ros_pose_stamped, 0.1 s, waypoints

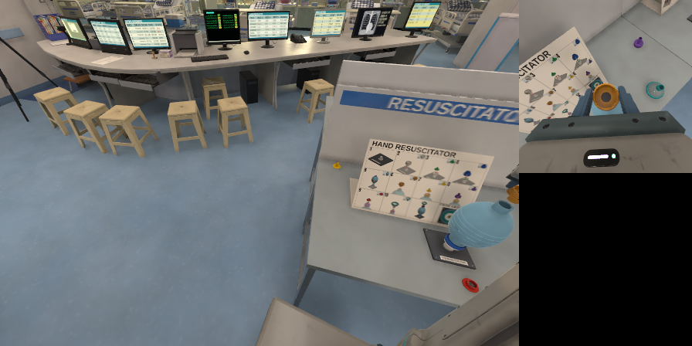R 615 -306 327, 56 -31 -77, -49 -87 0, 47. Base. Camera -2 184 736, 65 30 -69, 42 -91 0
pose: {position: {x: 0.6150, y: -0.3061, z: 0.3275}, orientation: {x: 0.909, y: -0.237, z: 0.332, w: 0.084}}
gripper: {position: 0.0468}
base: {forward: 0.0000, left: 0.0000, turn_left: 0.000}

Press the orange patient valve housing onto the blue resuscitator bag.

pose: {position: {x: 0.6143, y: -0.3051, z: 0.3273}, orientation: {x: 0.909, y: -0.235, z: 0.333, w: 0.084}}
gripper: {position: 0.0342}
base: {forward: 0.0000, left: 0.0000, turn_left: 0.001}
